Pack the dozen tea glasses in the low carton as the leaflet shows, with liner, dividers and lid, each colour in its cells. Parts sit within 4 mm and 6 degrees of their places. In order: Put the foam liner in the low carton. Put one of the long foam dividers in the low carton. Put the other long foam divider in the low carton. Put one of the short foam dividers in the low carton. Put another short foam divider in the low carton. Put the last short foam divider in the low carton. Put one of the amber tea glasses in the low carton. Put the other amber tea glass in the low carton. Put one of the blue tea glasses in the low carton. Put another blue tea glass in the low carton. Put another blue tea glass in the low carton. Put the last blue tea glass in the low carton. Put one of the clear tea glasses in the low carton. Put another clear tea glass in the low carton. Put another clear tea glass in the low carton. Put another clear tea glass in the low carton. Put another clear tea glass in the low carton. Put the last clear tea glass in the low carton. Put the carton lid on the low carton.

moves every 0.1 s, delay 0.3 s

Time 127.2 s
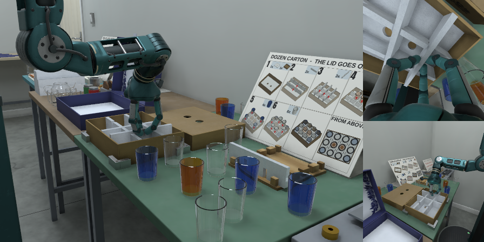C516 R474573480498600502555503416011t500484652i511506650m489506651e433511422

Ri500494498m501494498
Ri499494498m501494498
Ri500494498m501494498
Ri500494499m501494498
Ri500494499m502493498
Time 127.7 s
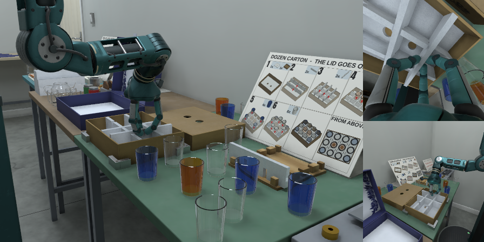C516 R474572480498600502555503416011t500484652i511506650m489506651e433511422

Ri500494499m502494498
Ri499494499m501494498
Ri499494499m501494498
Rt500507497i500496499m501496499
R500499500t500502499i500499500m500499500
Rt500499500i501500500m499500500
Rt500499500i502501500m499501500
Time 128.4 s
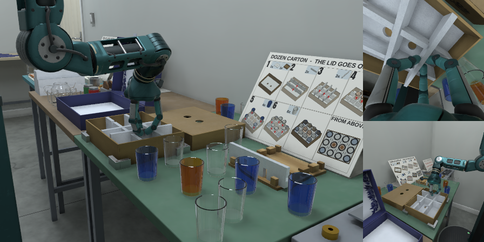C516 R474572480498600503555503416011t500484652i511506651m489506651e433511422

Rt500499500i502501500m498501500
Ri502501500m498501500
Rt500499499
hold
hold
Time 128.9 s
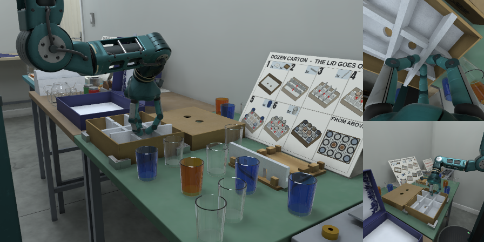C516 R474572480498600502555503416016t500482653i513507651m488507651e433511422

R499499501i501501500m498501500
Rt500500501i502501501m497502501
R499498500t500499501i503502502
R500497500m497502502
R500495500i502501501m498501501
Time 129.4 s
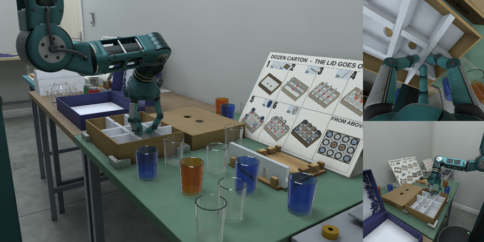C516 R473572480498600502555503416019t500481652i514508651m486508651e433511422

R500492500
R500488500
R500486500
R501485500
R501486500
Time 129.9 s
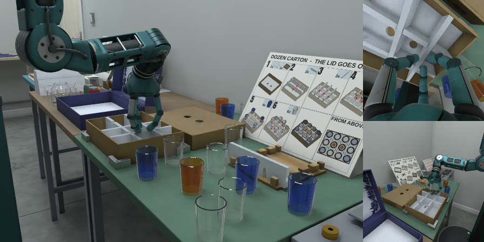C516 R473568480498600503555503416023t500480652i517510652m483510652e433511422

R500490501
R500494500
hold
hold
R501500500
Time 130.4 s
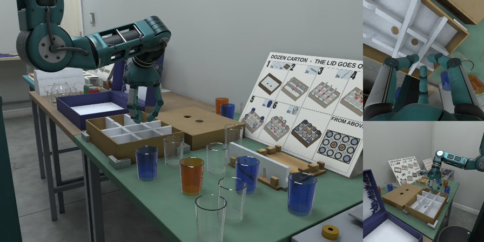C516 R473562480498600503555503416023t500480652i517510652m483510652e433511422

R506499497500504500500
R513498493499508499500
R520498489498512499500
R526497487498515499500
R529498485499517499500
R529500485499518499500
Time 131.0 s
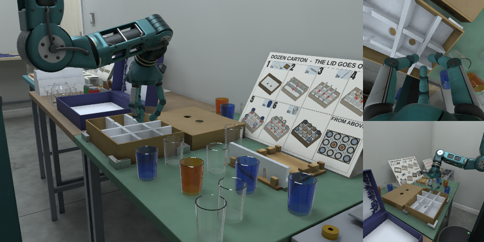C516 R477561478499600502548502412023t500480652i517510652m483510652e434511423

R528501484499518499500
R527500484499518499500
R527499484499518499500
R527499485500517500500
R528500485500517500500
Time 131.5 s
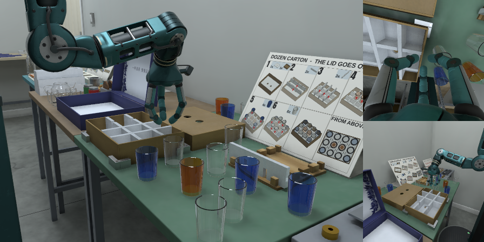C516 R493561469500600500517500402023t500480652i517510652m483510652e437511425

R529500485500517499500
R528499485499518499500
R527499485499518500500
R527500485500518500500
R529501485500517499500
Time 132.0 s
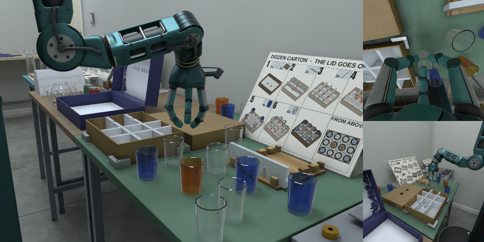C516 R508561461500600500485500401023t500480652i517510652m483510652e443511426

R528500485500517499500
R527499485499518499500
R526500485499518500500
R527500485500517500500
R527500485500517499500
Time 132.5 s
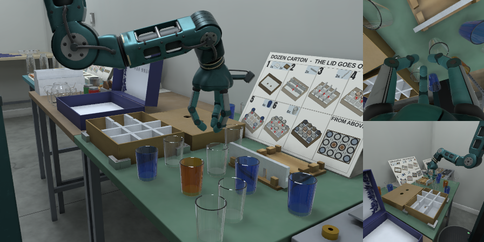C516 R523561453500600500453500412023t500480652i517510652m483510652e451510427

R527501485500517499500
R528501485500518500500
R527501486499517500500
R521507490499513499500
R513512494500508499500
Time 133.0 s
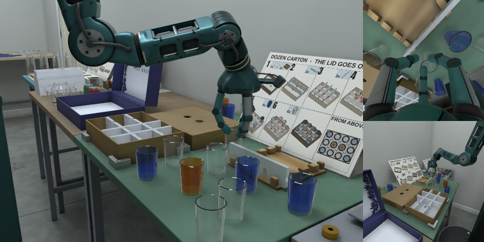C516 R538561445500600501427500432023t500480652i517510652m483510652e460508427

R506514497500504499500
R502513499
R499508500
R499503500
hold
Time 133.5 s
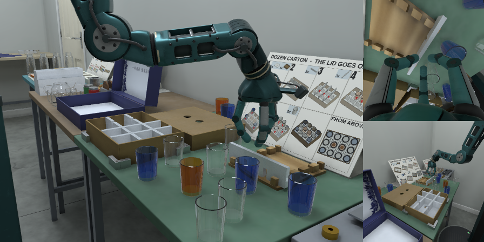C516 R546566440500600500416500446023t500480652i517510652m483510652e465506427

hold
hold
R501501501
R501503502
R501505502
R500506501499500501500
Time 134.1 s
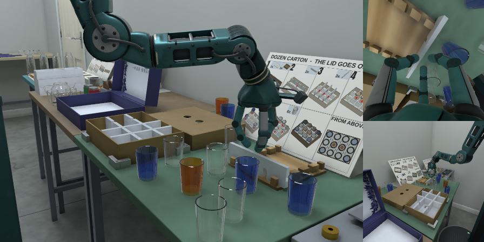C516 R546568440500600500416500446023t500480652i517510652m483510652e465506427

R500506501
R500507500
R499507499
R499506499
R499505500
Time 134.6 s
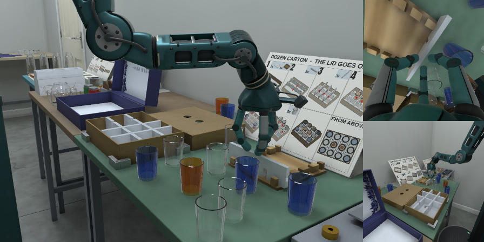C516 R546571441500600499416499446023t500480652i517510652m483510652e466506427

R500504500
R500504500
R500503500
R500503501
hold
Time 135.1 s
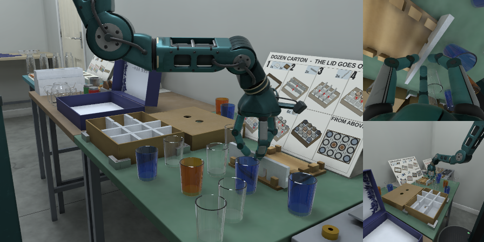C516 R546574441500600499416499446023t500480652i517510652m483510652e466506427

R500502500
hold
R500501500
hold
hold
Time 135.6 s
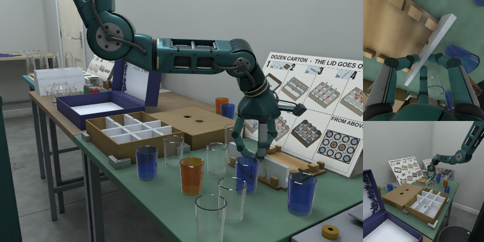C516 R546575441500600499416499446023t500480652i517510652m483510652e466506427

hold
R500500500t500505500i496497500m504498500
hold
Rt500505500m504498500
Rt500503499i496498498m504498498
Rt500506497i492495496m508496496
Rt500508495i490494494m510494494
Rm508495496
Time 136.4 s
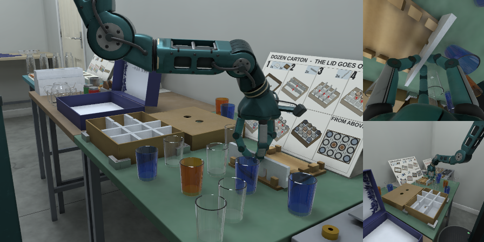C516 R546575441500600499416499446016t500484653i514508653m486508653e466506427

Rt500511495i493496496
Rt500510496i494496497m505497498
Ri495496498
Ri495496498m504496498
Ri495495497m504496497
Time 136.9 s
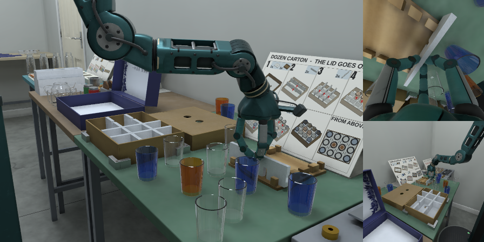C516 R546575441500600499416499446010t500484652i510506650m490506650e466506427

R500498500i495495497m504496498
R500496500i495495497m504496498
R500493500i496495497m503495498
R501490500i496494497m503495497
R500486500i497494497m503495497
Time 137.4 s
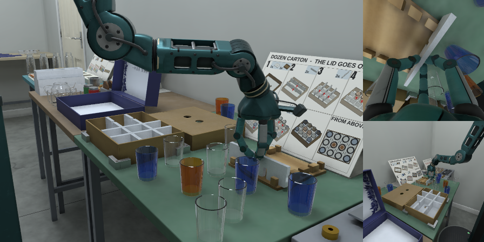C516 R546575441500600499416499446010t500484652i510506651m490506651e466506427

R500483500i493496496m507496496
R499482500
R500481500
R500481500
R499478501
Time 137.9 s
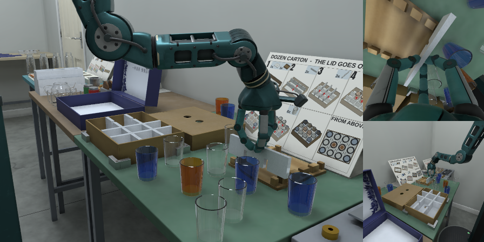C516 R546568441500600499416499446009t500484653i510506651m491505650e465506427

R497473503
R491475507501497500500
R483484513501491500500
R475493518500487500500
R471499520500485500500
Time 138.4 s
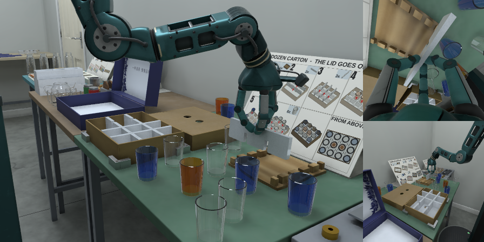C516 R545557441500600499416500446009t500484653i509505651m491505650e465506427

R470501521501485500500
R469500521501485501500
R469499522500485501500
R470500522501485500500
R470501523501485500500
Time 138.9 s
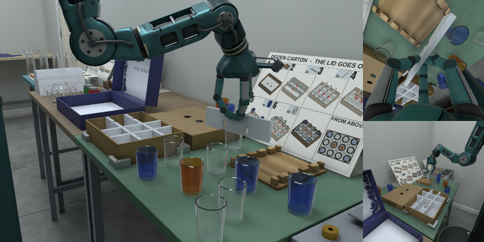C516 R531553452501600501432501426009t500484653i509505651m491505650e454509428

R470501522501485500500
R470500522501485501500
R469500522501485501500
R469501522501485500500
R470501522501485500500
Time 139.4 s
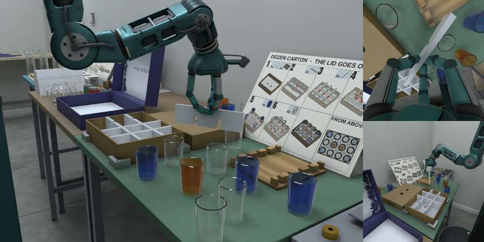C516 R514553464501600501456502410009t500484653i509505651m491505650e444511428

R470500522501485500500
R469500523501485501500
R468501523501485501500
R469501523501485500500
R469501522501485500500
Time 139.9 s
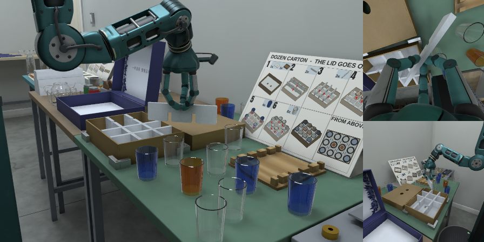C516 R498553476501600502483502402009t500484653i509505651m491505650e438511426

R469501521501486500500
R469501521501485501500
R470500522501485501500
R470500523501485500500
R470502522501485500500
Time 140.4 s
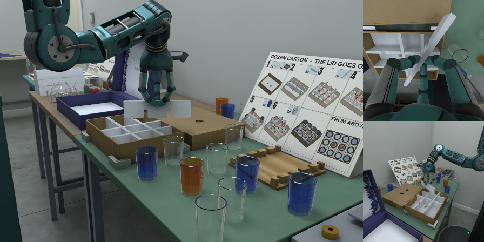C516 R480553488500600503511503401009t500484653i509505651m491505650e436511424

R471505522500485501500
R474508522500485501500
R477509520501486501500
R480509516501488501500
R484507513501491500500
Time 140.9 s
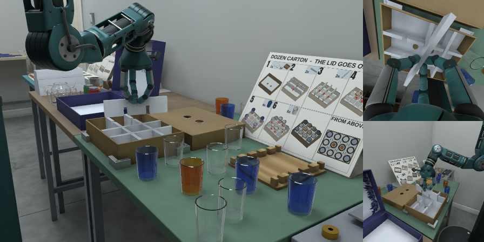C516 R464555500499600503538503408009t500484653i509505651m491505650e438511428

R489506509500494500500
R494504505500496500500
hold
hold
hold
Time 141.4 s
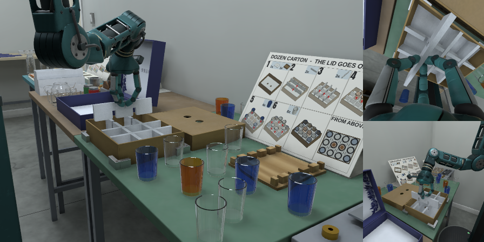C516 R456559507499600503554503416009t500484653i509505651m491505650e439511431

hold
R500500500501500501500
R500500501502501502500
R500501501503501502500i494495497m505496497
R500501500i494495497m505496497
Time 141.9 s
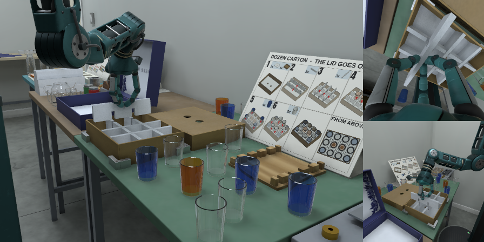C516 R455559508498600504555504417009t500484653i509505651m491505650e439511431

R501502500i495495497m505496497
R501503500501500500500
R500503500
R500503500
R500503500t500509496m505497497
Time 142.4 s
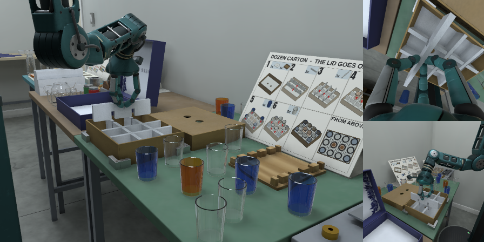C516 R456560509496600507554508416009t500483653i509505651m491505650e439511430

R500503500
R499503500
R499503500i495497497
R500503500
R500503500
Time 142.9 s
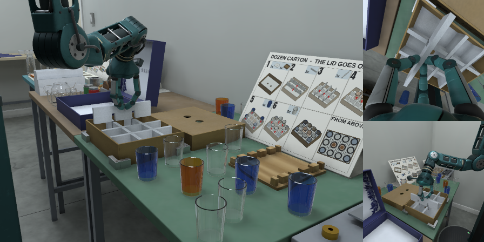C516 R456562509496600507554508416009t500483653i509505651m491505650e439511430

R500504500
R500505500
R500505500
R500505500
R500505500
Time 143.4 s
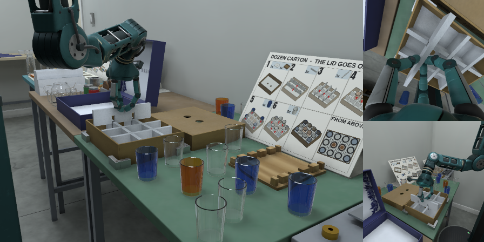C516 R455564509496600507554508416009t500483653i509505651m491505650e439511430

R500504500
R500503500
hold
hold
hold
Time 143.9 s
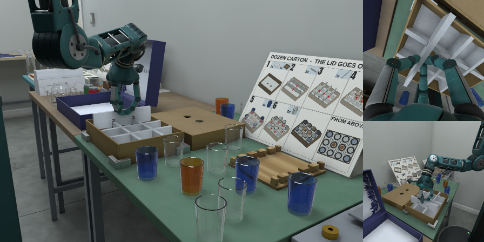C516 R455566509496600507554508416009t500483653i509505651m491505650e439511430

hold
R500501499
R500502498501500499500
R500502498
R500502499
R501502500
R501503500
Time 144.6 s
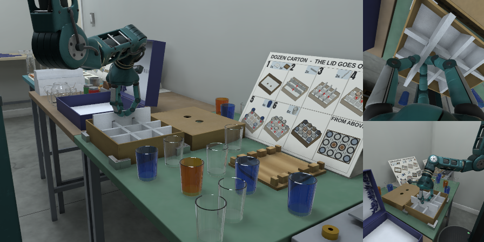C516 R455567508497600508554509416009t500483653i509505651m491505650e438511429

R500503500
R500503500
R500503500
R500504500
R500504500
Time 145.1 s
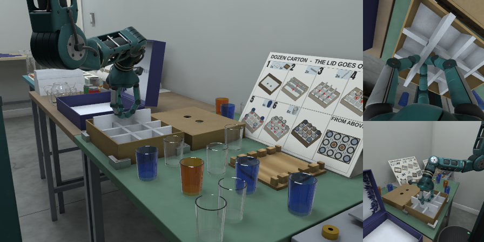C516 R456568508497600508554509416009t500483653i509505651m491505650e438511429

R500504500
R500504500
R500504500
R500504500
R500504500
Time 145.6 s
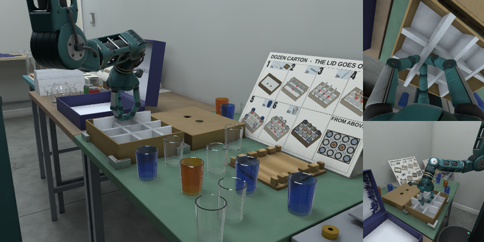C516 R456570508497600508554509416009t500483653i509505651m491505650e438511429

R500503500
hold
hold
R500500500
hold
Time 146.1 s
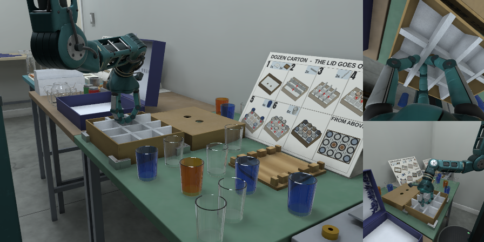C516 R456572508497600508554509416009t500483653i509505651m491505650e438511429

hold
Rt500508496i496498497m504498498
Rt500503498i501500499m499501500
Rt500498499i506504501m493504502
Rt500497500i508505502m492505502
Rt500497500i508505502m492505502
Rm496502501
R500499500t500499500i502501501
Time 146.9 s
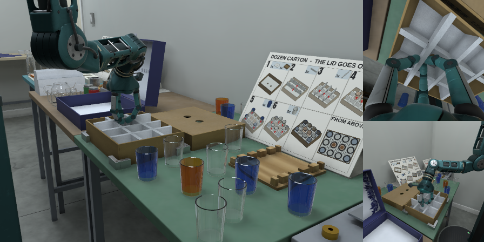C516 R456572508497600508554509416012t500482652i510506650m489506650e438511429

R500499501
R499498501
R500497501i499500500
R500496500
R501494500
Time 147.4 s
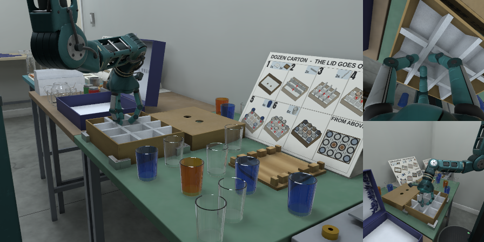C516 R456572508497600508554509416025t500479652i518510653m483510652e439511429

R501491500
R501487500
R500485500
R500485500
R500487500
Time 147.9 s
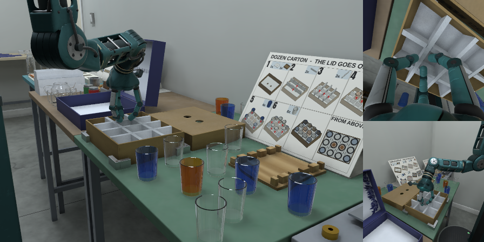C516 R456568508497600508554509417025t500479652i518510653m483510652e439511429

R499491500
R499495501
hold
R500500500
hold
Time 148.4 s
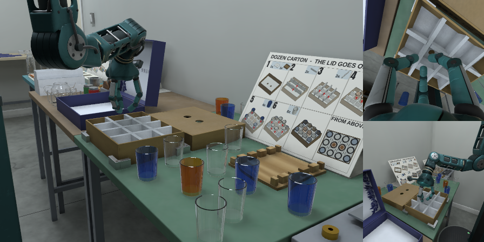C516 R455562508497600508554509416025t500479652i518510653m483510652e439511429

hold
R505496493497503499500t500495500i505503500m495503500
R511491485495505498500t500489500i510506500m490506500
R517489476495508498500t500484500i514508500m486508500
R521490469495510499500t500483500i516509500m484509500
R523494463496512499500t500484500i515509500m485509500
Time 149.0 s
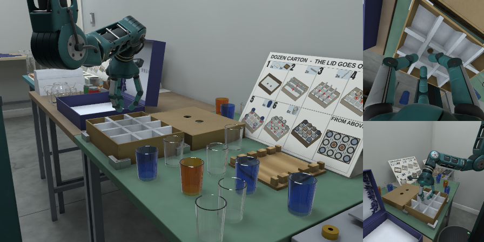C516 R458560505499600505551505414034t500474652i522512653m478512652e438511429

R523498460498512499500
R522500459499512500500
R522500460500512500500
R523501461500512499500
R523501461499512499500
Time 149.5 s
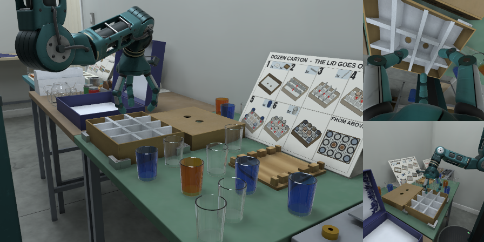C516 R470557485500600500532500405076t500453652i540523653m460523652e432511420

R522501461499512500500
R523500462499512500500
R523500461499512499500
R524500461499512499500
R524500460499512500500
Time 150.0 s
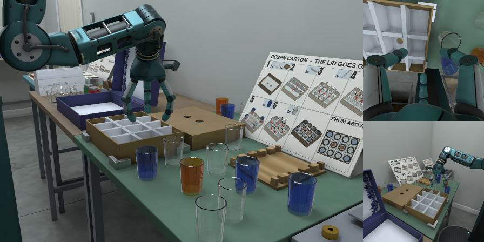C516 R482557464499600501509501400078t500453652i541524653m459524652e424510419

R524500460499512500500
R523500460499512499500
R524500461499512499500
R524502461499511500500
R524505462499511500500
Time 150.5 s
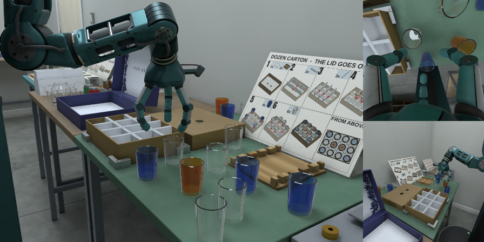C516 R494557443500600501487501401078t500453652i541524653m459524652e426511425

R521508466499509500500
R517509472499507500500
R512507480499504500500
R508505487499503499500
hold
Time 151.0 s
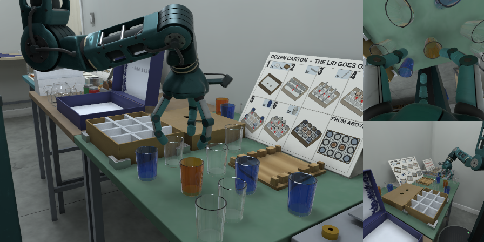C516 R505560424500600501469501405078t500453652i541524653m459524652e437511425

R501500498
R500500500
R500500500
hold
R500503500
R499507500
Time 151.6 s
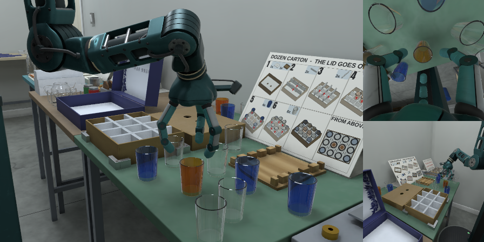C516 R507561420500600500466500406078t500453652i541524653m459524652e439511424

R499511500
R500513500
R500514500
R500514501
R499513501
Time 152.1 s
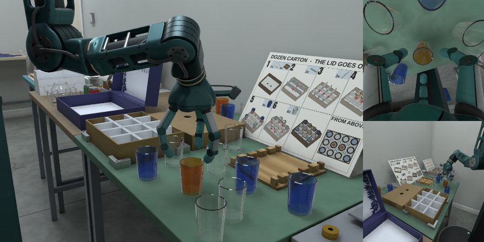C516 R507566420500600500466500406078t500453652i541524653m459524652e438511424

R500510500
R500507500
R500505500
hold
R500501500
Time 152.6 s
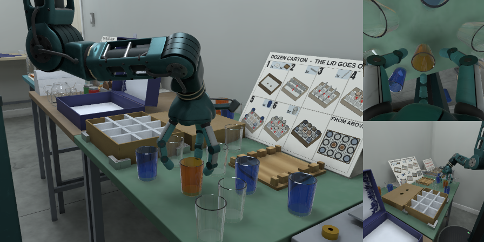C516 R507572420500600500466500406078t500453652i541524653m459524652e438511424

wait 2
Rt500503500i497499500m502499500
Rt500508500i493496500m507496500
Rt500512500i490494500m510494500
Rt500512500i489494500m510494500
Rt500511500i489494500m510494500
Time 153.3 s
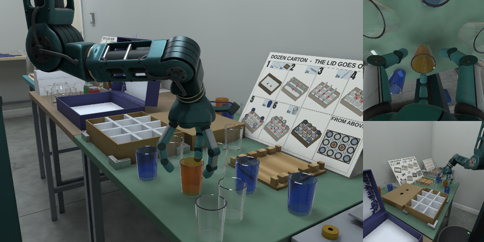C516 R507573420500600500467500406072t500456653i539522653m461522652e438511424

Rt500503499i496498499m504498499
Rt500505498i493496497m507496498
Rt500508497i489494495m510494496
Ri490494496
hold
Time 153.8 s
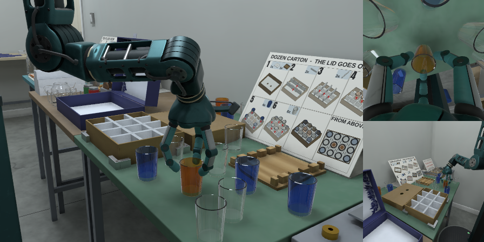C516 R507573420500600500467500406049t500468652i528516652m471517652e438511424

hold
R500495500
R500490500
R500484500
R499478501500500501500
R499468501
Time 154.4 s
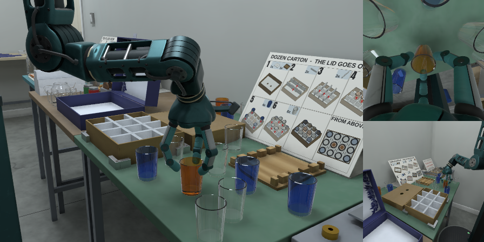C516 R507571420501600500466500406048t500468652i528516652m472516652e438511424

R499461502
R496463508500499500500
R492471516500497500500
R486483526500495500500
R481493533500493500500
